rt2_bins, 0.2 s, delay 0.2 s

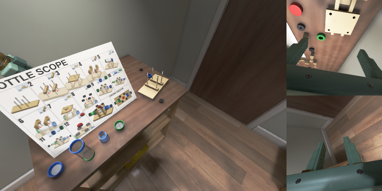R 417 -562 944, 74 -21 -64, -66 -41 -63, 38. L 605 528 883, 36 -31 -88, 75 66 7, 104. Base. Head 3 48. Camera 214 4 1221, 67 3 -74, 5 -100 0

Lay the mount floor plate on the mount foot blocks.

0 128 128 128 128 128 128 166 127 133 118 127 130 130 15 128 128 128 128 128
